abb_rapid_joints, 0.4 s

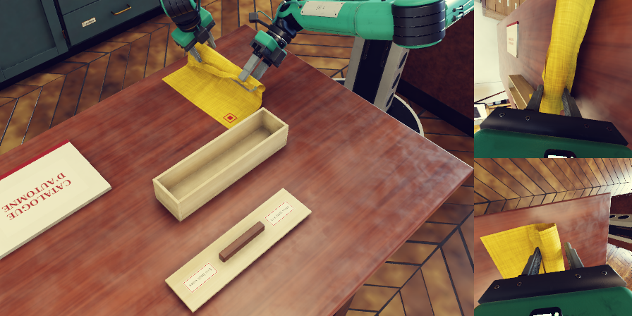R joints 100 57 -106 102 -68 93 -34, 508 -317 64, -36 8 -93, -91 19 37, 46. L joints 102 -3 -112 109 41 -79 24, 540 -149 66, 77 -17 -62, -60 13 -79, 38. Torso joints 459. Camera 1382 396 922, -53 -36 -76, -57 82 1
T_ROB_R: MoveAbsJ [99.9,56.6,-105.9,102.1,-68.4,93.5,-34.3], vmax, fine, tool0;
T_ROB_R: g_MoveTo 46.4;
T_ROB_L: MoveAbsJ [101.8,-2.7,-112.3,108.7,41.4,-79.0,23.7], vmax, fine, tool0;
T_ROB_L: g_MoveTo 38.4;
Set_torso [459.0];

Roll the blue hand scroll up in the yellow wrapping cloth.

T_ROB_R: MoveAbsJ [97.2,53.3,-106.2,94.5,-61.1,99.4,-37.9], vmax, fine, tool0;
T_ROB_L: MoveAbsJ [101.4,-2.8,-112.6,108.7,40.8,-78.9,24.1], vmax, fine, tool0;
T_ROB_L: g_MoveTo 30.6;
Set_torso [463.7];
